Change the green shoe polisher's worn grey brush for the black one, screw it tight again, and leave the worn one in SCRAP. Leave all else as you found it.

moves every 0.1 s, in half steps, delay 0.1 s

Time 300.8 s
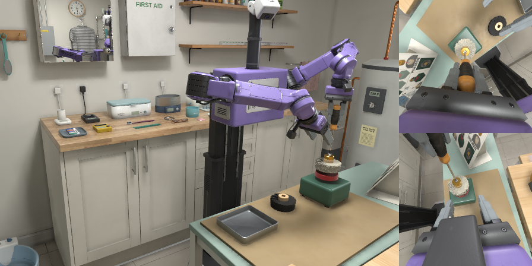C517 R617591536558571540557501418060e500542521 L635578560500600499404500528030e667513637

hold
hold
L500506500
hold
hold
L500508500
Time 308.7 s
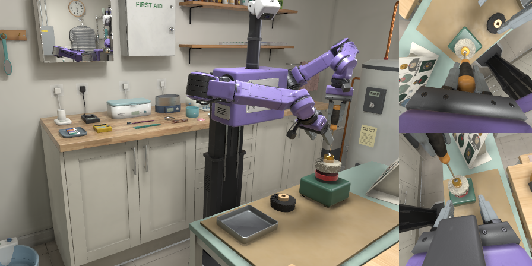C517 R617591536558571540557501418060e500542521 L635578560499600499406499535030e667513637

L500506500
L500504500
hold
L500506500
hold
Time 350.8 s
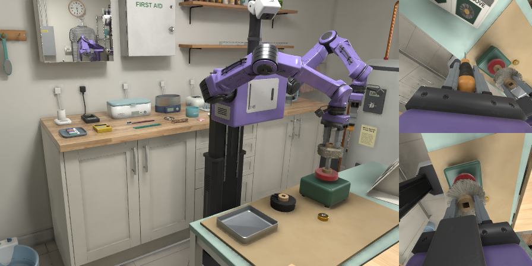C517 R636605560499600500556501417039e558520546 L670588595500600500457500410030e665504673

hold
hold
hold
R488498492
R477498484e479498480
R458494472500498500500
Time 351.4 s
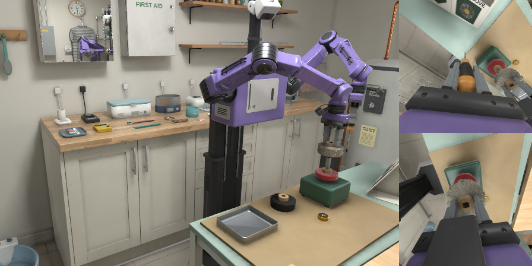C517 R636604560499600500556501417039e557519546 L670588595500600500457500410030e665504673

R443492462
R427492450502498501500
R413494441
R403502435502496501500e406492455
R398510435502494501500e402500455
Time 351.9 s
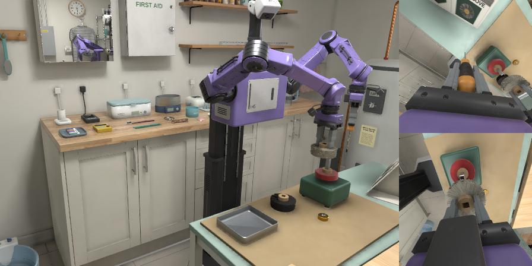C517 R625603552499600500557501418039e547517539 L670588595500600500457500410030e665504673

R395522434500492500500e401508457
R395530434499490502500e402514459
R395536434499488502500
R398538435499488502500
R398538435500488500500
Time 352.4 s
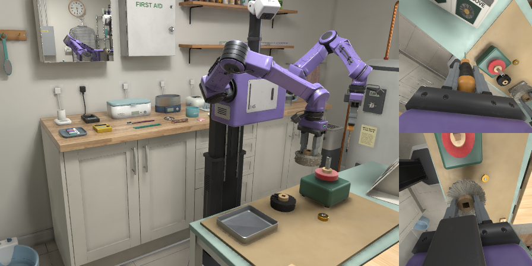C517 R605607539499600501561501421039e527518530 L669588595500600500457500410030e665504673

R398538435500488500500e401532479
R400538436500488500500e399538483
R401540439499488502500e405542488
R401540439499488502500
R401540439499488502500
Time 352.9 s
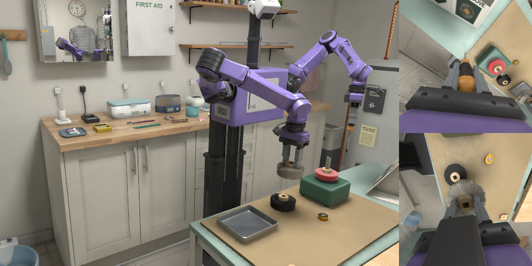C517 R585614526500600501567501426039e507524526 L669588595500600500457500410030e665504673

R402540437499488502500
R403542435500486500500
R402544437500488500500e413554512
R403546440500488500500
R403556444
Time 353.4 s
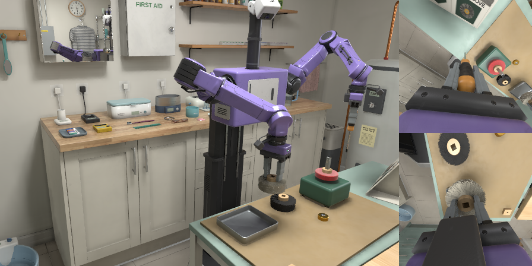C517 R566623513499600500574501432039e489533527 L669588595500600500457500410030e665504673

R407564449
R419576457499498502500
R432586466
R454588477
R473584487e513528488
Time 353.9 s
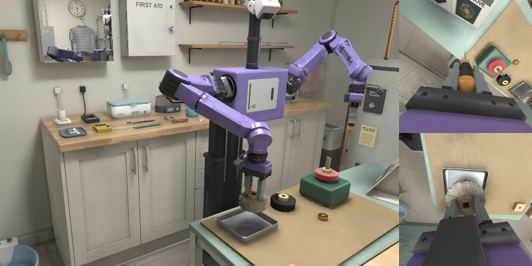C517 R550634504499600501576501435039e478543530 L669588595500600500457500410030e665504673

R488570492e515522488
R495554497
R498532499
hold
hold
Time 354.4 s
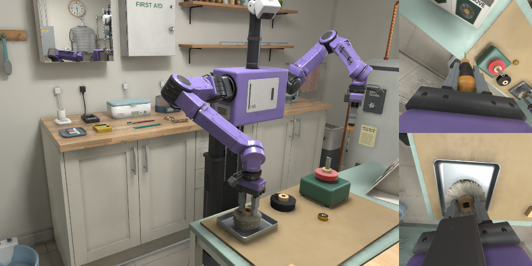C517 R546649501499600500576501435039e480547528 L669588595500600500457500410030e665504673

hold
hold
R500502500
R500504500
R500506500
R500506500
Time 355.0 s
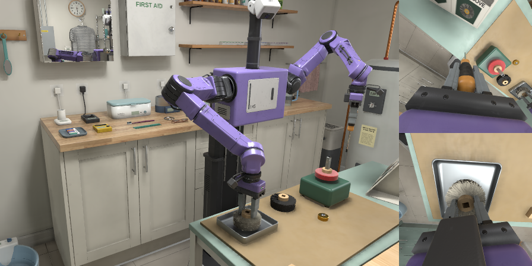C517 R546650501499600500576501435039e481547527 L669588595500600500457500410030e665504673

R500506500
R499508502
R499508502
R499510502
R500508500
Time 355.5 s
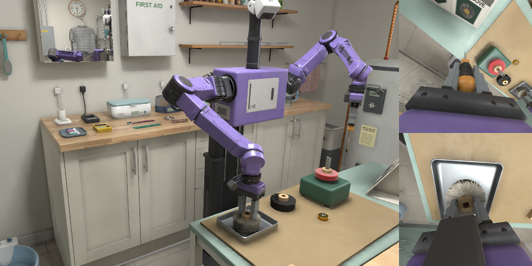C517 R546652501499600500576501435039e482547527 L669588595500600500457500410030e665504673

R500508500
R500508500
R500500500
hold
hold
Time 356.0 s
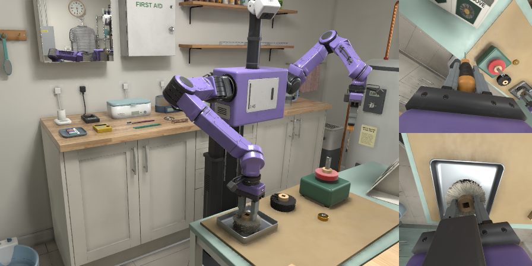C517 R546653501499600500576501435039e482548527 L669588595500600500457500410030e665504673

hold
hold
hold
R500498500500500500521
R500500500
hold
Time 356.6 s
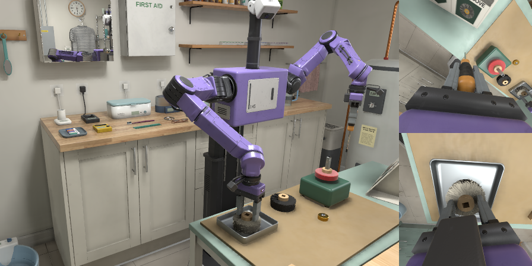C517 R546653501499600500576501435060e482548527 L669588595500600500457500410030e665504673

hold
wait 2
R500488500
R500476500
R502458501
R505446503
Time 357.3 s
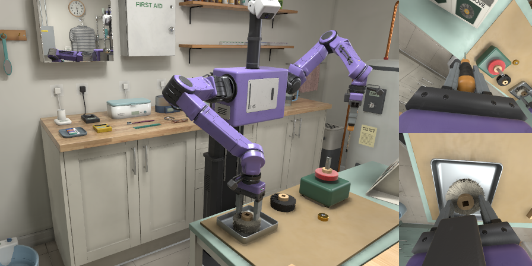C517 R546651501499600500576501435060e481547527 L669588595500600500457500410030e665504673

R512434508
R519430516
R536444531502498501500
R551462546502494501500e522480491
R566482560502492501500
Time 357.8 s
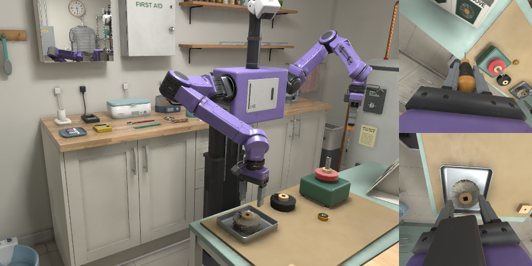C517 R549639504499600500576501435060e479543529 L669588595500600500457500410030e665504673

R573492568500490500500
R576500572500490500500
R577502570500490500500
R578506573500490500500e577486476
R580504572501490498500
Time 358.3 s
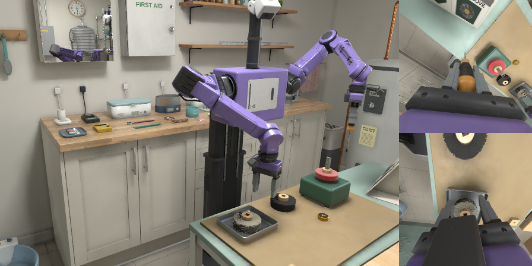C517 R562638516498600500580501440060e490539525 L669588595500600500457500410030e665504673

R579504571501490498500
R578504568501490498500
R574510566501490498500
R569518564500490500500
R558528554e577512494
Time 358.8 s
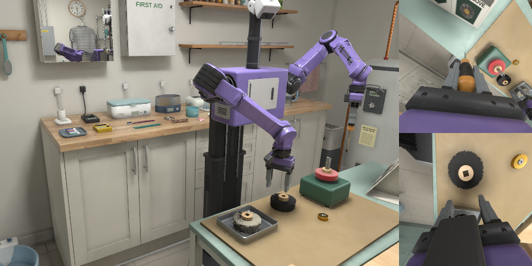C517 R579639531498600500584501446060e508536522 L669588595500600500457500410030e665504673

R544536542
R531536531
R522532522
R513522513501500498500
hold
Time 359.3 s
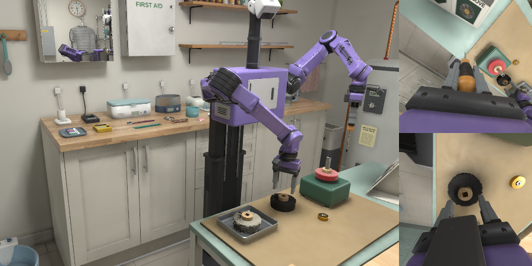C517 R587646538498600500585502448060e521539521 L669588595500600500457500410030e665504673

hold
hold
hold
R499504502
R499506502500500500497
R499512502
